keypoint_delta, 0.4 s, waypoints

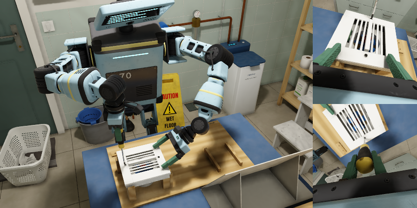R -163 696 775, 0 100 1, 1 1 -100, 32. L -14 857 816, -81 52 -26, -30 0 95, 110. Base. Camera 988, -2 59 81, 100 3 0

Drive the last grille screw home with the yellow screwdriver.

R501506502518501458485500540 L500505500502502500502504500 B500500500
